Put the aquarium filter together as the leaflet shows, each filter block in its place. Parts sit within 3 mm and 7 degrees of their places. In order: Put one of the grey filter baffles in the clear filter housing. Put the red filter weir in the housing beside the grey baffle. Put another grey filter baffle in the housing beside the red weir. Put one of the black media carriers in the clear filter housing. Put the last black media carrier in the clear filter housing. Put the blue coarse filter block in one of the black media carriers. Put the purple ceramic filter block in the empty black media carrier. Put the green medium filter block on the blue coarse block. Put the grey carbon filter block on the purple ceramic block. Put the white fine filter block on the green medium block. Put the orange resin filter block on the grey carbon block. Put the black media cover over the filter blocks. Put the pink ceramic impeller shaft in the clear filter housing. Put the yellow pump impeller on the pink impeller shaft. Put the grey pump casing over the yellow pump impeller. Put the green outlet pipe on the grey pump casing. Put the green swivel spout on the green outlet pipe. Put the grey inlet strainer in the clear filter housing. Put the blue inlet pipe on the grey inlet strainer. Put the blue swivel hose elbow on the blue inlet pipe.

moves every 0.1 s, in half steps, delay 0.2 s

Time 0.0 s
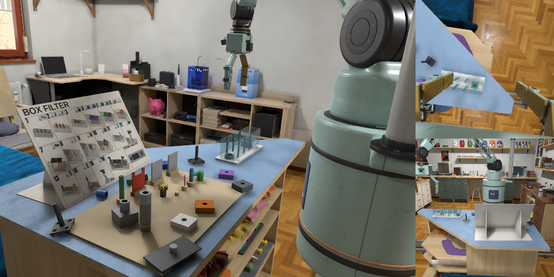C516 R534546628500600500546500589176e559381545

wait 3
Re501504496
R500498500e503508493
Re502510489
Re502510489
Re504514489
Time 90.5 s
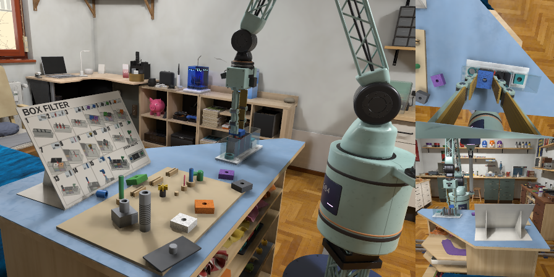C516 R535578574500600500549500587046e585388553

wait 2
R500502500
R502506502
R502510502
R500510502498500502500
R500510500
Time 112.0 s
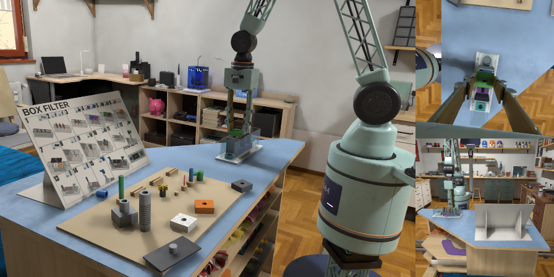C516 R535579574501600499413501549052e584389554

R500512500
R500508500
R500506500
R500506500
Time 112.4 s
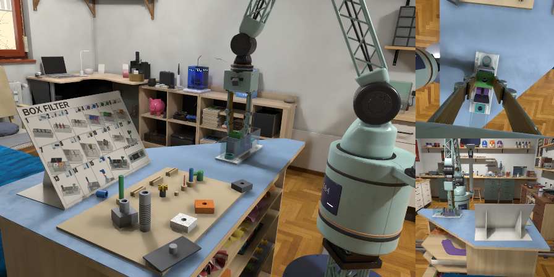C516 R535581574501600499413501549052e582390555

hold
hold
hold
R500500500500500500514
R500500500500500500512
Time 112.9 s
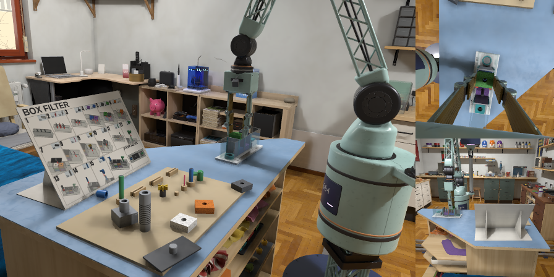C516 R535582574501600499413501549052e581391555

hold
hold
hold
hold
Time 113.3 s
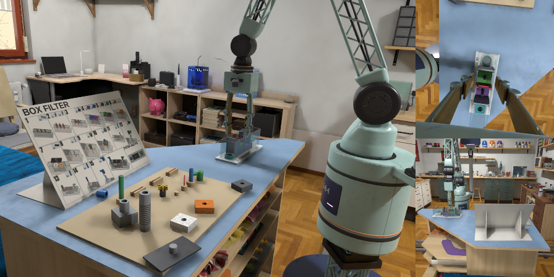C516 R535582574501600499413501549064e581391555

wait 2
R500486498
R500472492500502500500
R501468463500504500500
R500480433500508500500
R499494407500510500500
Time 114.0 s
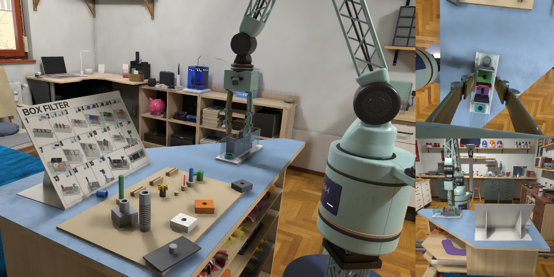C516 R535578572501600499414501550064e585388552

R501502394500512500500
R501510388498512498500
R501514386496512499500
R501516388494512501500
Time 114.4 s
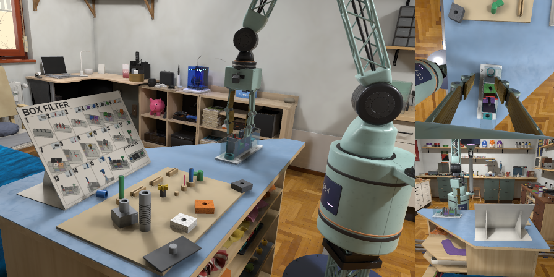C516 R535577554501600502417500556064e585387540

R503516387494512501500
R504514389494512501500
R501516388494512499500
R501516388494512499500
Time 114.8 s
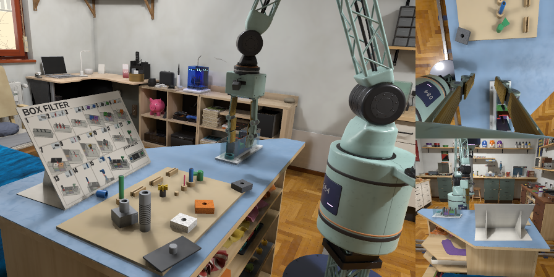C516 R535580531500600502423499563064e582387527

R502518390494512499500
R503518398494512499500
R503522408492510501500
R500524425492508500500
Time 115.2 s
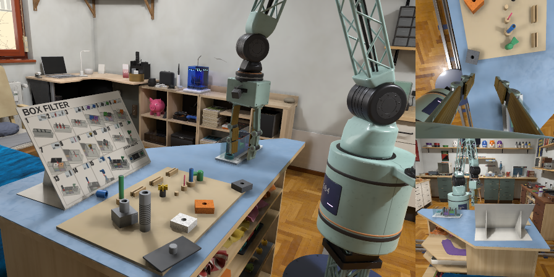C516 R535583509500600503429498570064e579390513

R502526445494506499500
R500524467494504499500
R501518484
R499510496
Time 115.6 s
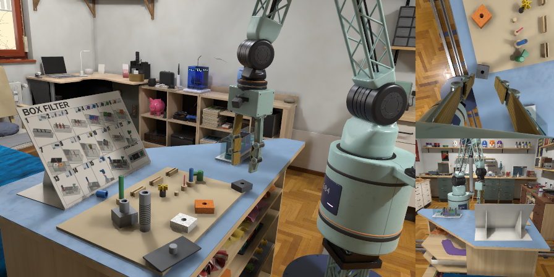C516 R535588495500600502432499574064e574393505

hold
hold
hold
hold
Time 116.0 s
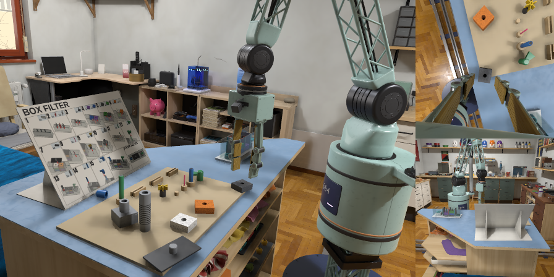C516 R535590494500600500433500574064e572394505

R498516498
R493534497
R493546497500502500500
R498542498
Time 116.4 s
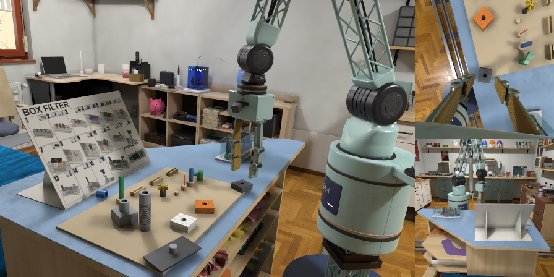C516 R535593494500600500433500574064e569396504

R500534500
R500524500
R500512500
hold
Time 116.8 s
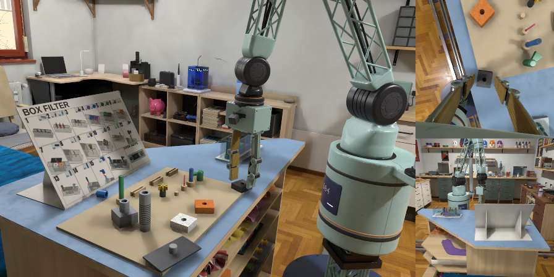C516 R534601493500600500433500575064e561401502

hold
hold
hold
R500500500500500500469
hold
